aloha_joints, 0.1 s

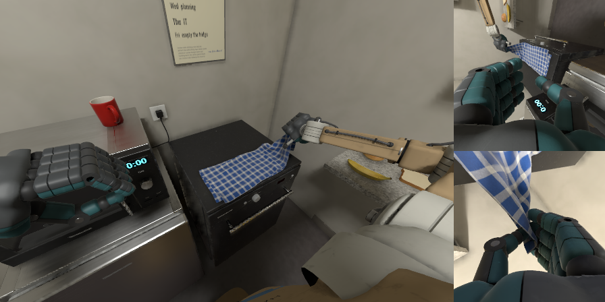R joints -14 80 104 14 -53 34, 505 -727 178, 64 -61 -47, 74 34 58, 0, tips 0 -13 180, 43 7 184, 14 7 184, -14 7 184, -43 7 184. L joints 32 34 132 94 -90 -12, 391 47 340, 8 -85 -52, -10 51 -86, 26, tips 0 27 180, 43 -24 183, 14 -24 183, -14 -24 183, -43 -24 183. Torso joints 545. Head -31 39. Camera 94 -48 604, 66 -40 -63, -52 -85 0
[0.564, 0.597, 2.304, 1.640, -1.578, -0.210, 0.17, 0.000, 0.027, 0.180, 0.043, -0.024, 0.183, 0.014, -0.024, 0.183, -0.014, -0.024, 0.183, -0.043, -0.024, 0.183, -0.236, 1.392, 1.820, 0.238, -0.921, 0.589, 0.00, 0.000, -0.013, 0.180, 0.043, 0.007, 0.184, 0.014, 0.007, 0.184, -0.014, 0.007, 0.184, -0.043, 0.007, 0.184, 0.545, -0.549, 0.681]

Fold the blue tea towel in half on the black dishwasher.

[0.564, 0.596, 2.305, 1.639, -1.579, -0.209, 0.17, 0.000, 0.028, 0.180, 0.043, -0.024, 0.183, 0.014, -0.025, 0.183, -0.014, -0.025, 0.183, -0.043, -0.024, 0.183, -0.249, 1.386, 1.802, 0.232, -0.894, 0.650, 0.00, 0.000, 0.011, 0.168, 0.043, -0.003, 0.179, 0.014, -0.003, 0.179, -0.014, -0.003, 0.179, -0.043, -0.003, 0.179, 0.545, -0.548, 0.681]
